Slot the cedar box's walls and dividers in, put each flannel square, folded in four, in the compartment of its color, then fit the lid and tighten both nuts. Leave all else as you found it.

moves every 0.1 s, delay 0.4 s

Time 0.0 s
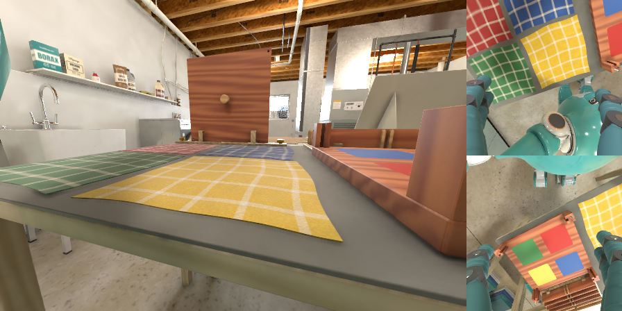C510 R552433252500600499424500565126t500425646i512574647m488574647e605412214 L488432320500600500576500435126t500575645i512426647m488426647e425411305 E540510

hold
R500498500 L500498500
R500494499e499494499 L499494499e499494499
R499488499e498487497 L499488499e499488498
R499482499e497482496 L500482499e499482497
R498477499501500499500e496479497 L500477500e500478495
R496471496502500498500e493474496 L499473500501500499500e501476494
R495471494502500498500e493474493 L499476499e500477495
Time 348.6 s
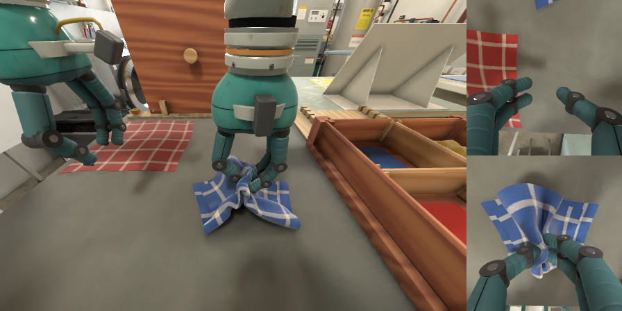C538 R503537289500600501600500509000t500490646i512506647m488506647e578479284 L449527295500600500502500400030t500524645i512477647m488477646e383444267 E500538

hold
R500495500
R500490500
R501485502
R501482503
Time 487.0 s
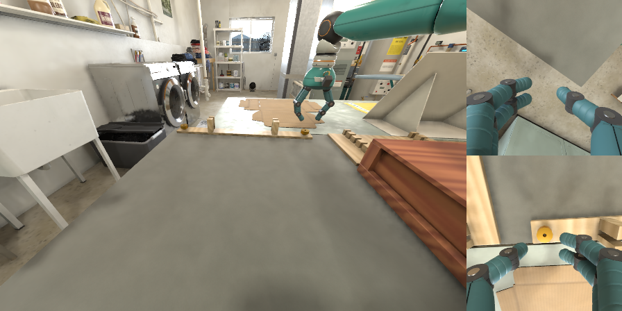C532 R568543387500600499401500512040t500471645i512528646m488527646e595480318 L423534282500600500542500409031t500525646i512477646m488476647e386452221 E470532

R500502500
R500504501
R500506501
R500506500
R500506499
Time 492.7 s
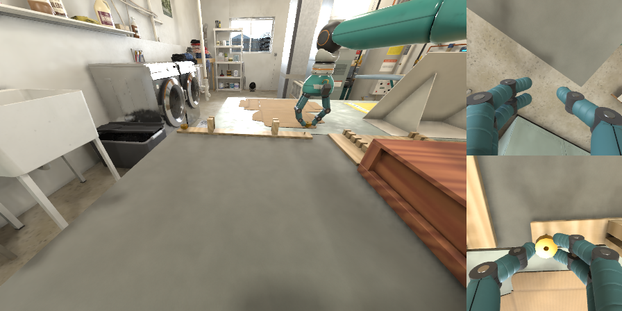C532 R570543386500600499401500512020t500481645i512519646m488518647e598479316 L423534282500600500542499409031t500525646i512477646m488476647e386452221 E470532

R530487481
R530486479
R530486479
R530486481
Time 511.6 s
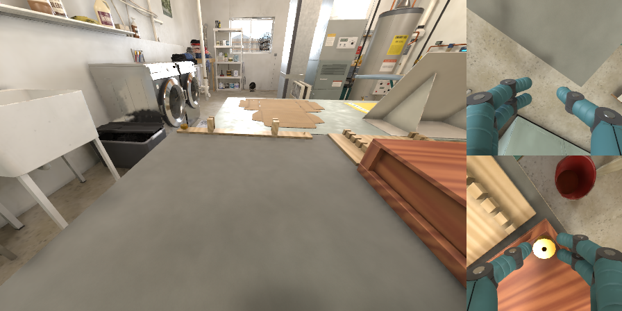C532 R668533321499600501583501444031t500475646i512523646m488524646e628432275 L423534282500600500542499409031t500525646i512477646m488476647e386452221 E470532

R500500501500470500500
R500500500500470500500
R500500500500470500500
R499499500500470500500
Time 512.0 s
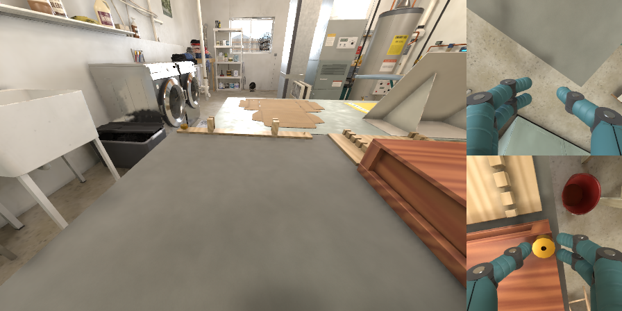C532 R667533321499600500599501488031t500475646i512523646m488524646e628432275 L423534282500600500542499409031t500525646i512477646m488476647e386452221 E470532

R500500500500470500500
R500500500500470500500
R500500500501470500500
R500500499500470500500
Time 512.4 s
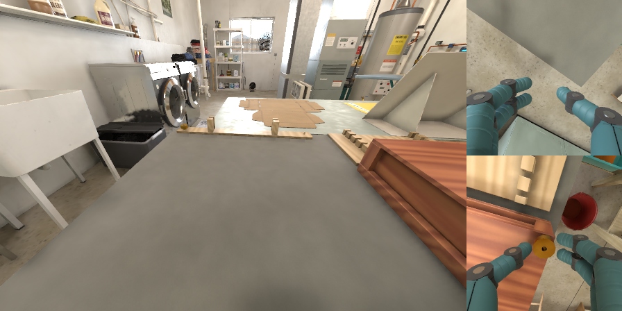C532 R667533321499600500594501533031t500475646i512523646m488524646e629432274 L423534282500600500542499409031t500525646i512477646m488476647e386452221 E470532

R500500500500470500500
R500500500500469500500
R501500500500469500500
R500500500500477500500
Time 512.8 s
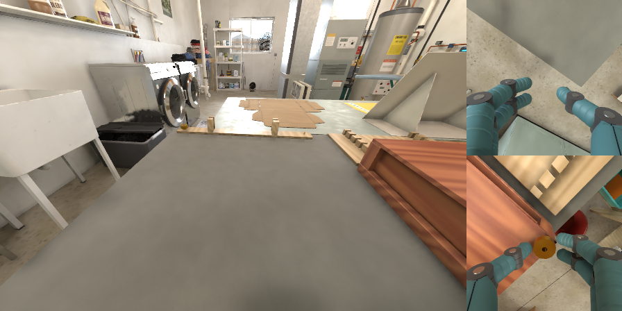C532 R668533321499600500570500572031t500475646i512523646m488524646e630433272 L423534282500600500542499409031t500525646i512477646m488476647e386452221 E470532

R500500500500489500500
hold
hold
hold
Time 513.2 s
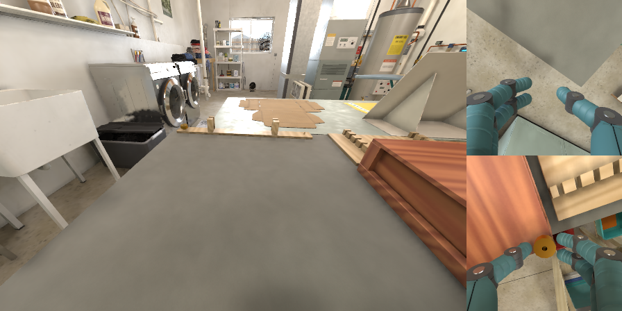C532 R668533321499600500531501595031t500475646i512523646m488524646e630433271 L423534282500600500542499409031t500525646i512477646m488476647e386452221 E470532

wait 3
Rt500506499i500496500m500496500
hold
Rt500505500i500496500m500496500
Rt500499500i500496500m500496500
Ri500496500m500496500
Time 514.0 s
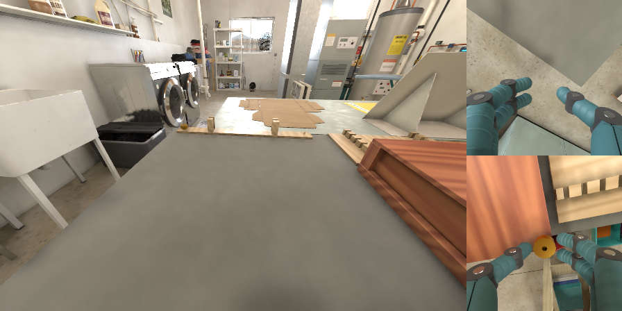C532 R668533321499600500526500597031t500476646i512523646m488523646e630433271 L423534282500600500542499409031t500525646i512477646m488476647e386452221 E470532

Ri500496500m500496500
Ri500501500m500495500
Rt500503500i500499500m500499500
Rt500506499i500497499m500497499
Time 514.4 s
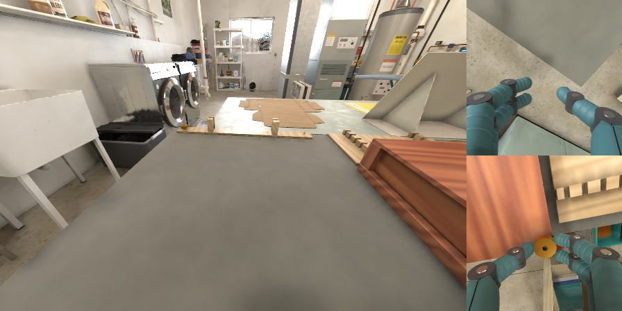C532 R668533321499600500526501597024t500478646i512519646m488519646e630433271 L423534282500600500542500409031t500525646i512477646m488476647e386452221 E470532

Rt500507498i500495499m500496498
Rt500505498i500496499m500497498
Rt500506498m500496499
Rm500496499
Ri500495499m500495499
Rt500507498
Ri500495498
Rm500495498
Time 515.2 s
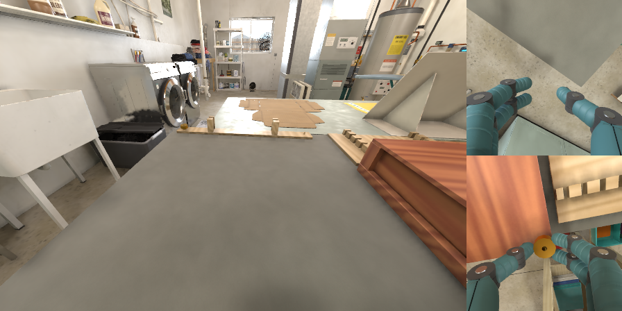C532 R668533321499600500526500597021t500479645i512517646m488517647e630433271 L423534282500600500542499409031t500525646i512477646m488476647e386452221 E470532

hold
R500500500500503500500
R500500500500517500500
R500500500500531500500t500508497i500495498m500494498
R500500500500538500500
R500500500500539500500
R500500500500539500500
R500500500500540500500i500494498
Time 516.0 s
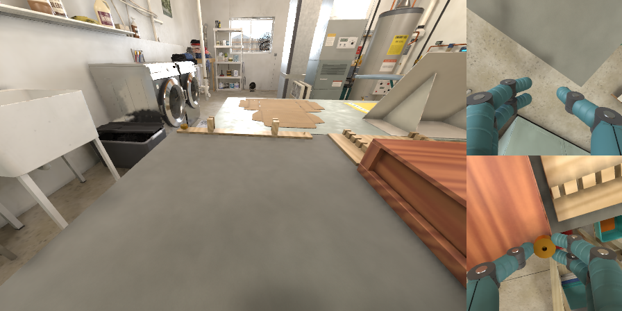C532 R668533321499600500549500587021t500479645i512517646m488517646e630433272 L423534282500600500542499409031t500525646i512477646m488476647e386452221 E470532

R500500500500539500500
R500500500500539500500t500508497
R500500500500539500500
R500500500500539500500
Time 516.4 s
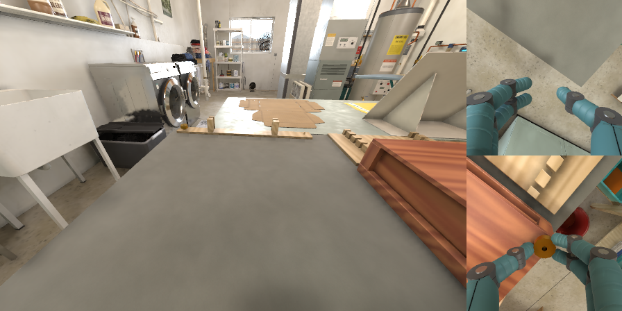C532 R667533321499600500590501544021t500479645i512517646m488517646e629432273 L423534282500600500542499409031t500525646i512477646m488476647e386452221 E470532

R500500500500540500500
R500500500500540500500
R500500500500539500500
R500500500500539500500
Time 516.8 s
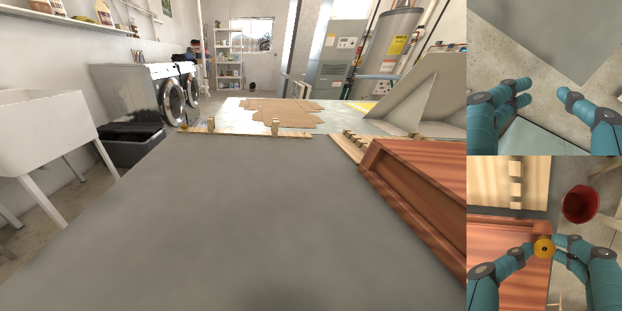C532 R667533321500600501599501487021t500479645i512517646m488517646e628432275 L423534282500600500542499409031t500525646i512477646m488476647e386452221 E470532

R500500500500540500500
R500500500500539500500
R500500500500539500500
R500500500500540501500
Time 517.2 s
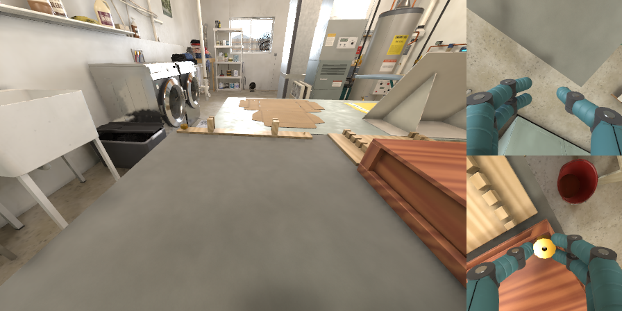C532 R667533321500600501574500433021t500479645i512517646m488517646e627431276 L423534282500600500542499409031t500525646i512477646m488476647e386452221 E470532

R500500500500539500500
R500500500500539500500
R500500500500536500500
R500500500500523500500
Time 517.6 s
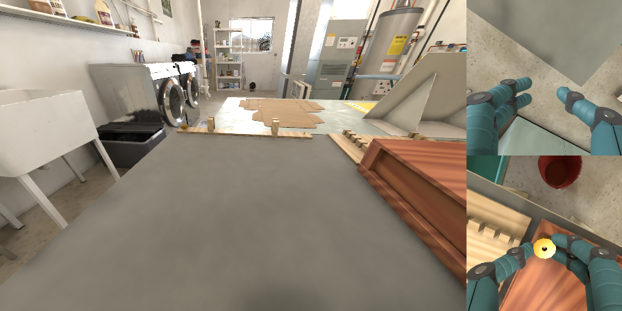C532 R667533322500600501523501403021t500479645i512517646m488517646e626431277 L423534282500600500542499409031t500525646i512477646m488476647e386452221 E470532

hold
hold
hold
R500500500500500500500t500504499i500497499m500497499
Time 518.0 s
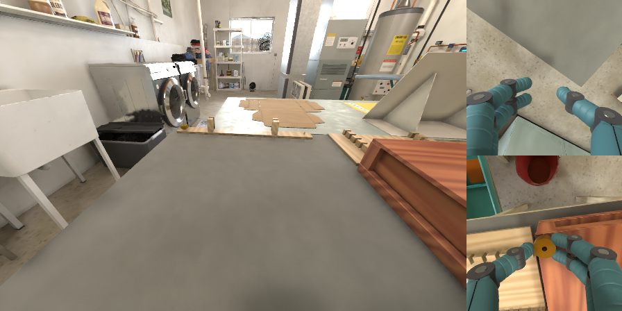C532 R668533322500600501475501403020t500479645i512517646m488517646e625430278 L423534282500600500542499409031t500525646i512477646m488476647e386452221 E470532

Rt500501500i500499500m500499500
Rt500498500i500502500m500502500
Rt500497500i500503500m500503500
Rt500497500i500503500m500503500
hold
Rt500500499i500504500m500504500
Rt500501500
Rt500500501
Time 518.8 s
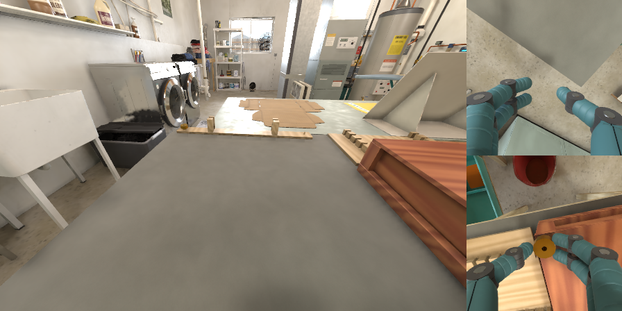C532 R668533322500600501474501403026t500476645i512519646m488519646e625430278 L423534282500600500542499409031t500525646i512477646m488476647e386452221 E470532

hold
Rt500499500
hold
hold
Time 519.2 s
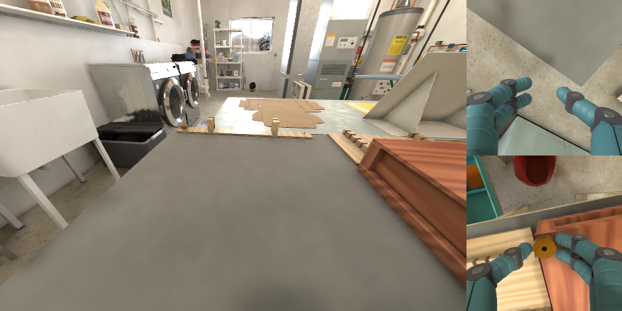C532 R668533322500600501474501403031t500475646i512523646m488523647e625430278 L423534282500600500542499409031t500525646i512477646m488476647e386452221 E470532

R500500500500493500500
R500500500500481500500
R500500500500472500500
R500500500500470500500
R500500500500470500500
R500500500500470500500
R500500500500470500500
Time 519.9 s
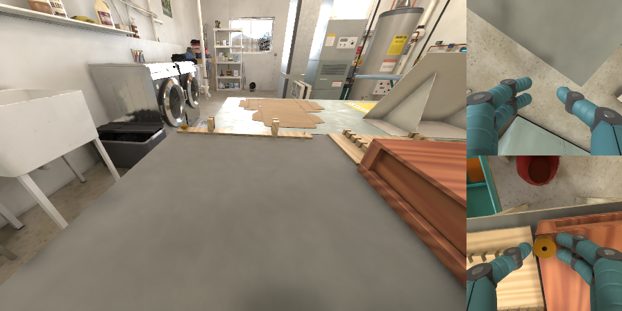C532 R668533322500600501493501400032t500475645i512523646m488523647e626431278 L423534282500600500542499409031t500525646i512477646m488476647e386452221 E470532

R501500499500469500500
R501500500500469500500
R500500500500470500500
R500500500500470500500
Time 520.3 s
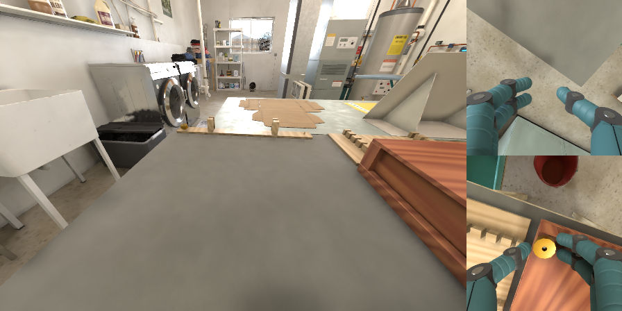C532 R667533322500600501538501407032t500475645i512523646m488523647e627431277 L423534282500600500542499409031t500525646i512477646m488476647e386452221 E470532

R500500500501470500500
R500500500500470500500
R499500500500469500500
R499500500500469500500
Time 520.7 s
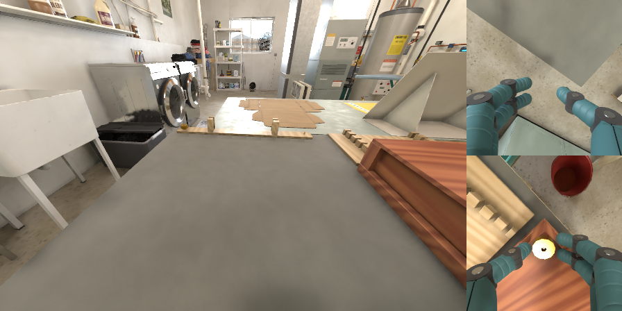C532 R667533321500600501576501435032t500475645i512523646m488524647e627432276 L423534282500600500542499409031t500525646i512477646m488476647e386452221 E470532

R500500500500470500500
R500500500500470500500
R500500500500470500500
R501500500500469500500
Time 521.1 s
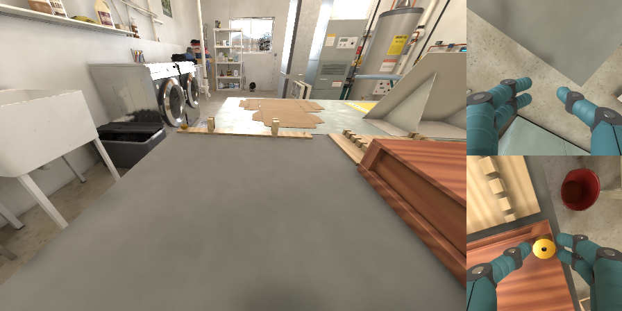C532 R667533321499600501597501476032t500475645i512523646m488524647e628432275 L423534282500600500542499409031t500525646i512477646m488476647e386452221 E470532

R501500501500469500500
R500500500500470500500
R500500500500470500500
R500500500500470500500
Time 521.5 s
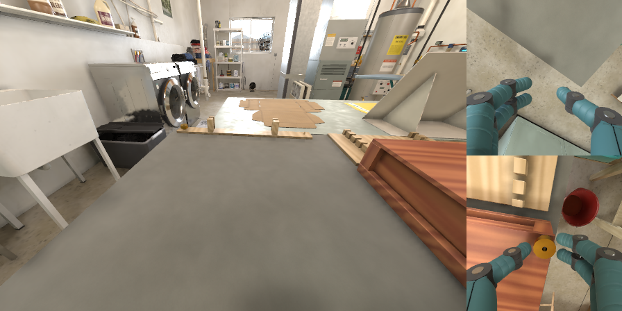C532 R667533321499600500598501521032t500475645i512523646m488524647e629432274 L423534282500600500542499409031t500525646i512477646m488476647e386452221 E470532

R500500500500470500500
R500499500500469500500
R500500500500469500500
R500500500500470500500
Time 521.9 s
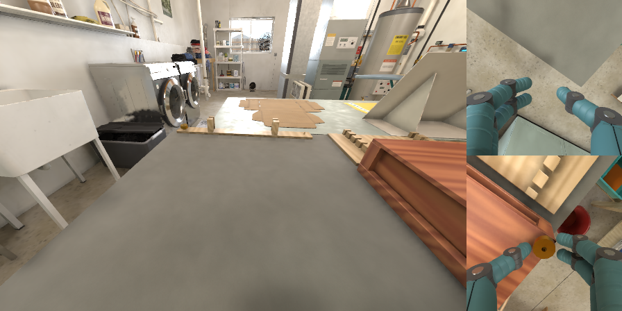C532 R668533321499600500578501563032t500475645i512523646m488524647e630433273 L423534282500600500542499409031t500525646i512477646m488476647e386452221 E470532

R500500500500477500500
R501500499500489500500
hold
hold
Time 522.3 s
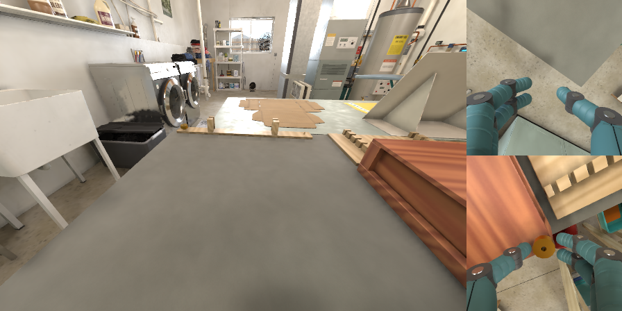C532 R668533321499600500541501591032t500475645i512523646m488524647e630433272 L423534282500600500542499409031t500525646i512477646m488476647e386452221 E470532

R499500500500500500500
hold
hold
hold
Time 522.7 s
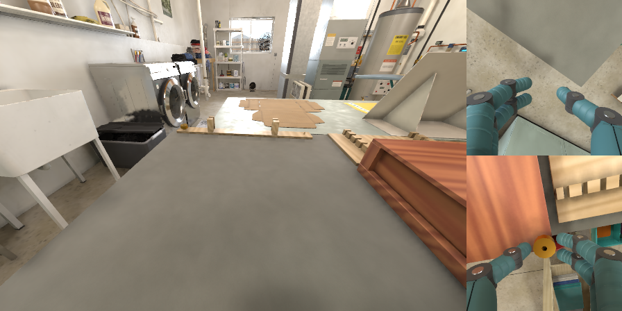C532 R668533321499600500526501596032t500475645i512523646m488524647e630434272 L423534282500600500542499409031t500525646i512477646m488476647e386452221 E470532

Rt500505500i500496500m500495500
hold
Rt500505500i500496500m500495500
Rt500499500i500496500m500495500
Rt500499500i500496500m500495500
Ri500496501m500500499
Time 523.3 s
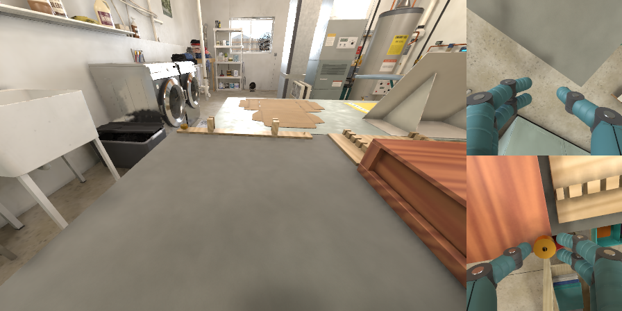C532 R668533321499600500526501597027t500477645i512522646m488521647e630433272 L423534282500600500542499409031t500525646i512477646m488476647e386452221 E470532

R500500500i500499501m500501500
Rt500504499i500499499m500497499
Rt500507498i500496498m500493499
Rt500505498i500497498m500495498
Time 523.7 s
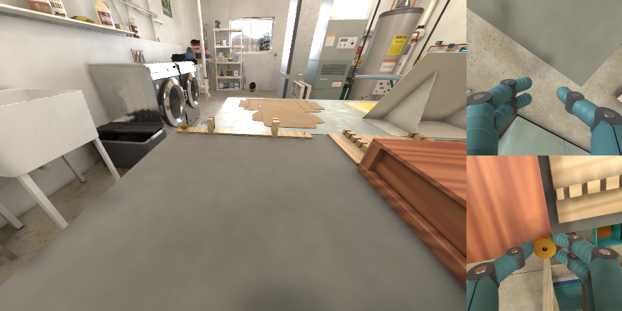C532 R668533321499600500526500597023t500477646i512518646m488517647e630433272 L423534282500600500542499409031t500525646i512477646m488476647e386452221 E470532

Rt500505499m500495499
Rt500506498m500495498
Ri500497499
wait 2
R500500500500509500500
R500500500500525500500
R500500500500536500500
R500500500500539500500
R500500500500539500500
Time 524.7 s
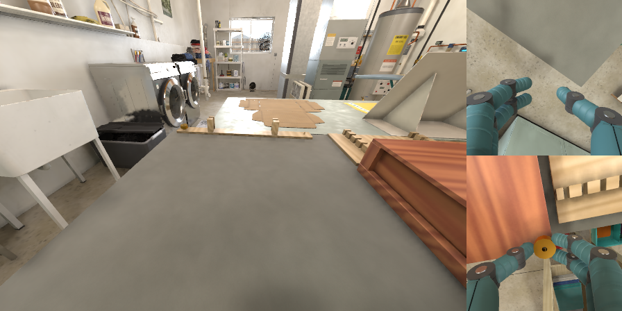C532 R668533321499600500528501596021t500479645i512517646m488517646e630433272 L423534282500600500542499409031t500525646i512477646m488476647e386452221 E470532

R500500500500539500500
R500500500500539500500
R500500500500540500500
R500500500500539500500
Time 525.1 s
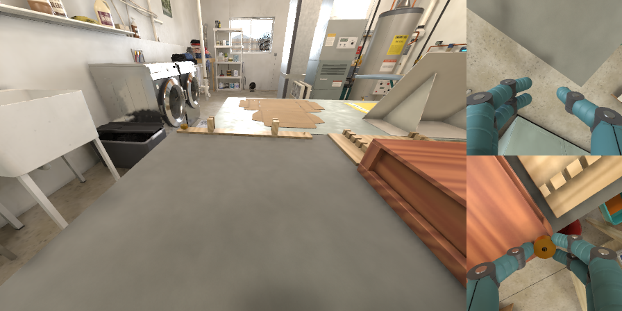C532 R667533321499600500572501569021t500479645i512517646m488517646e629433273 L423534282500600500542499409031t500525646i512477646m488476647e386452221 E470532

R500500500500539500500
R500500500500540500500
R500500500500540500500
R500500500500539500500
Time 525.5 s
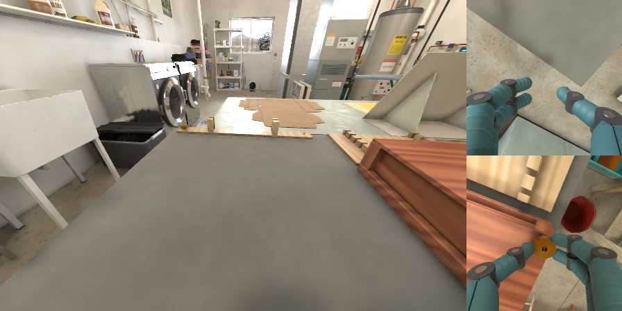C532 R667533321499600500599501516021t500479645i512517646m488517646e629432274 L423534282500600500542499409031t500525646i512477646m488476647e386452221 E470532

R500500500500539500500
R500500500500539500500
R500500500500539500500
R500500500500539500500
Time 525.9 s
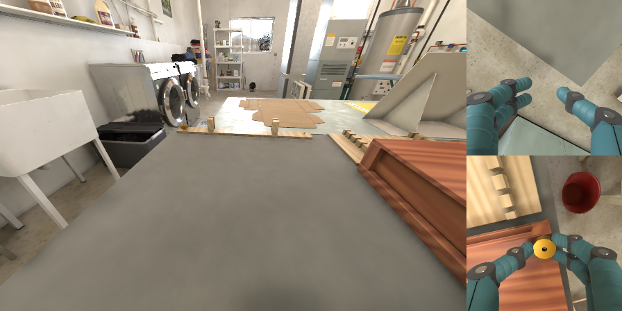C532 R667533321500600501591501458021t500479645i512517646m488517646e628432276 L423534282500600500542499409031t500525646i512477646m488476647e386452221 E470532

R500500500500539500500
R500500500500540500500
R500500500500540500500
R500500500500539500500
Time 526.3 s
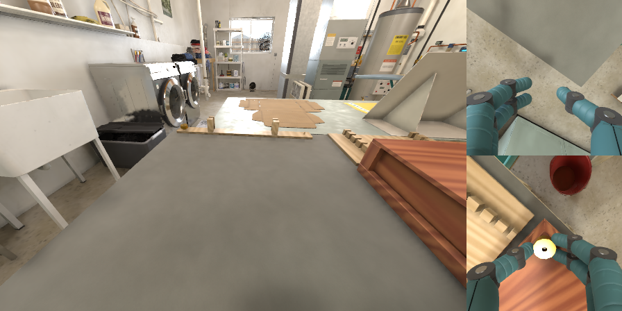C532 R667533322500600501551501414021t500479645i512517646m488517646e627431277 L423534282500600500542499409031t500525646i512477646m488476647e386452221 E470532

R500500500500530500500
R500500500500514500500
hold
hold
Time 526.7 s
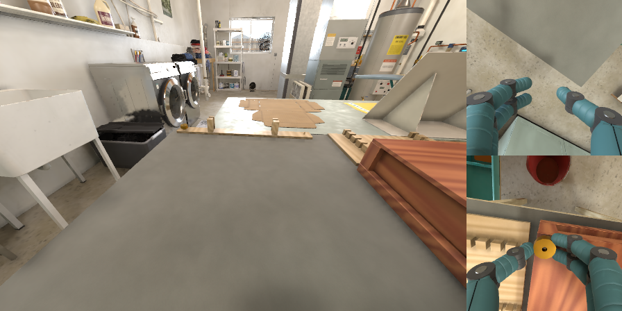C532 R668533322501600501494501400021t500479645i512517646m488517646e626431278 L423534282500600500542499409031t500525646i512477646m488476647e386452221 E470532

R500500500500500500500t500504499m500496499
Rt500501500i500499500m500499500
Rt500499500i500501500m500501500
Rt500498500i500502500m500502500
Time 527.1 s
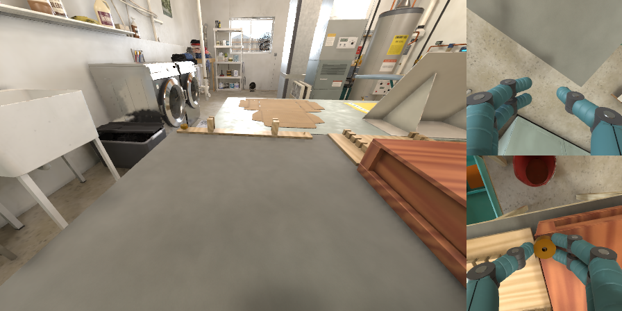C532 R668533322501600500474501403023t500478645i512518646m488518647e625430279 L423534282500600500542499409031t500525646i512477646m488476647e386452221 E470532

Rt500497500i500504500m500503500
Rt500497500m500503500
Rt500499500i500504500m500504500
Ri500503500
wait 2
Ri500501500
hold
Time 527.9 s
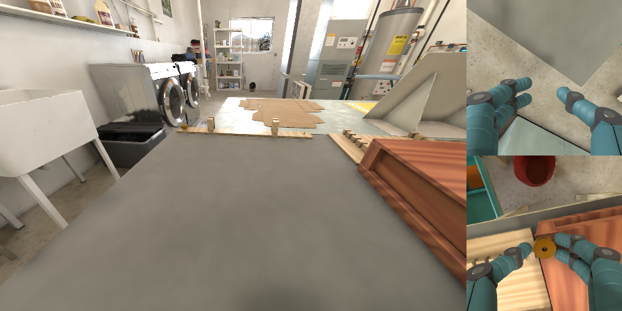C532 R668533322501600501474501403030t500475645i512522646m488522647e625430279 L423534282500600500542499409031t500525646i512477646m488476647e386452221 E470532

hold
R500500500500493500500
R500500500500481500500
R500500500500472500500
R500500500500470500500
R500500500500470500500
R500500499500469500500
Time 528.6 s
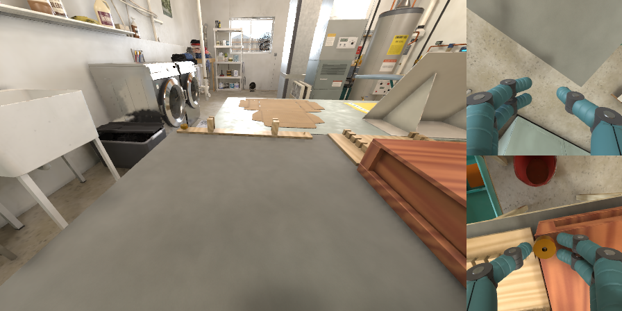C532 R668533322501600501482501402031t500475645i512524646m488523647e626431278 L423534282500600500542499409031t500525646i512477646m488476647e386452221 E470532

R500500500500469500500
R500500500500470500500
R500500500500470500500
R501500500500469500500
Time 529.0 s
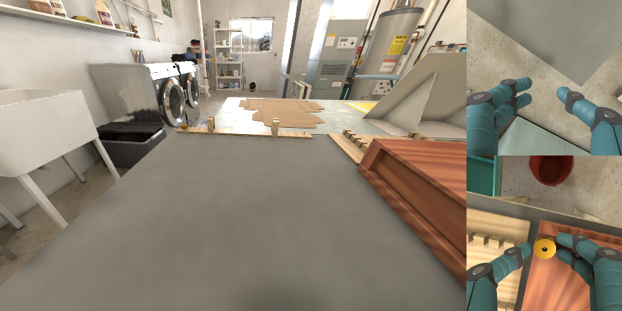C532 R667533322500600501527501404031t500475645i512524646m488523647e626431277 L423534282500600500542499409031t500525646i512477646m488476647e386452221 E470532

R501500500500469500500
R500500500500470500500
R500500500500470500500
R500500500500470500500
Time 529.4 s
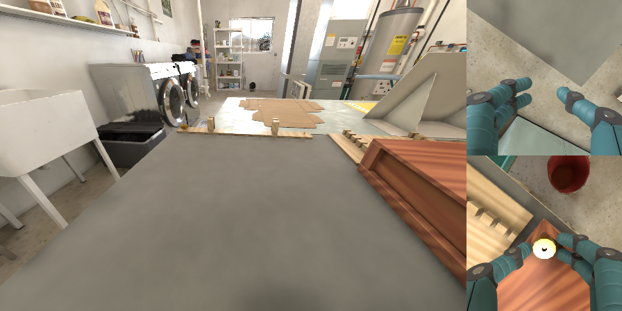C532 R667533321500600501568501426031t500475645i512524646m488523647e627431276 L423534282500600500542499409031t500525646i512477646m488476647e386452221 E470532

R499500500500470500500
R500500500500470500500
R500500500500469500500
R500500500500469500500
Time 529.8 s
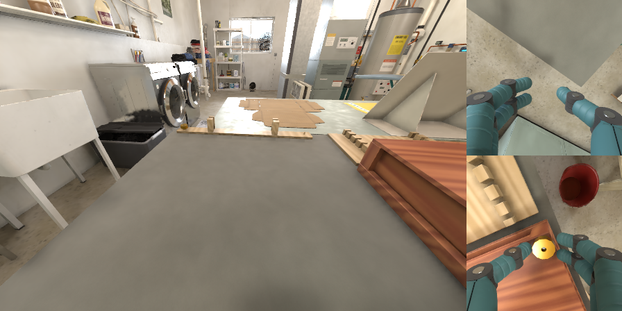C532 R668533321500600501594501465031t500475645i512524646m488523647e628432275 L423534282500600500542499409031t500525646i512477646m488476647e386452221 E470532

R500500500500470500500
R500500500500470500500
R500500500500470500500
R500500500500470500500
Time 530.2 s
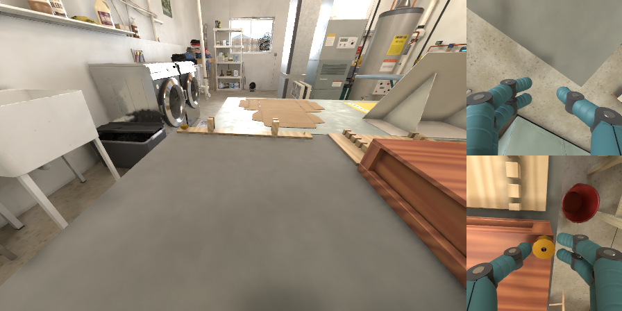C532 R667533321499600500599501511031t500475645i512524646m488523647e629432274 L423534282500600500542499409031t500525646i512477646m488476647e386452221 E470532

R500500500500470501500
R501500500500470501500
R500500500500469500500
R500500499500469500500
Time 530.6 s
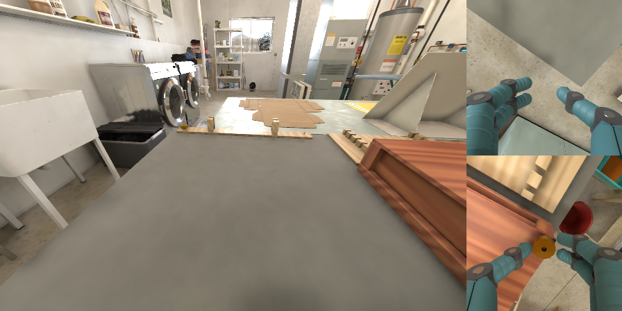C532 R667533321499600500584500554031t500475645i512524646m488523647e629433273 L423534282500600500542499409031t500525646i512477646m488476647e386452221 E470532

R500499500501470500500
R500499500501477500500
R500500500500489500500
hold
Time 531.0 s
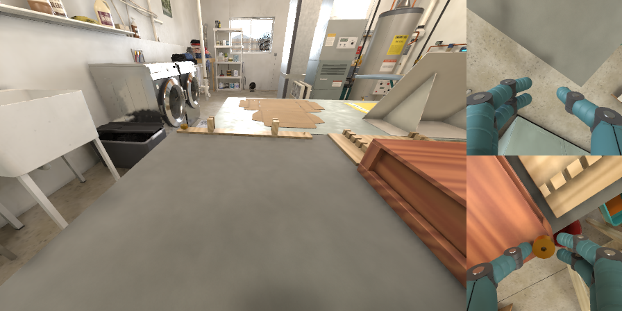C532 R668533321499600500551501586031t500475645i512524646m488523647e630434272 L423534282500600500542499409031t500525646i512477646m488476647e386452221 E470532

hold
hold
hold
hold
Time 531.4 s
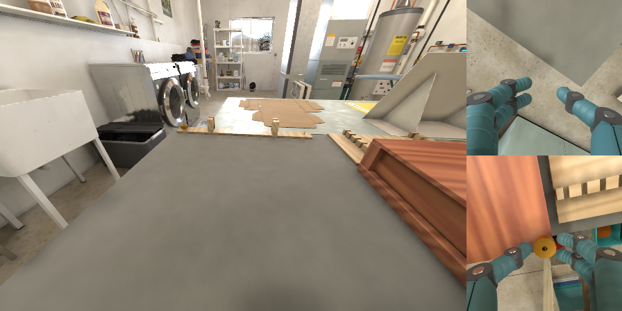C532 R668533321499600500526500597031t500475645i512524646m488523647e630434272 L423534282500600500542499409031t500525646i512477646m488476647e386452221 E470532

hold
Rt500505500i500495500m500495500
hold
Rt500505500m500495500
Rt500499500i500495500m500495500
Rm500495500
Ri500495500m500499499
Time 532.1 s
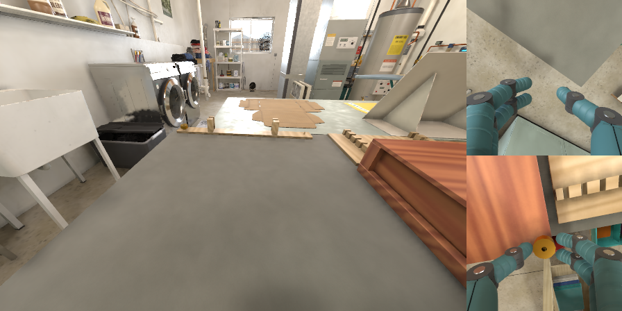C532 R668533321499600500526500596025t500478646i512521646m488520647e630434272 L423534282500600500542499409031t500525646i512477646m488476647e386452221 E470532

Ri500495500
Rt500505499i500498499m500496499
Rt500508498i500496498m500494499
Rt500506498i500497498m500495499
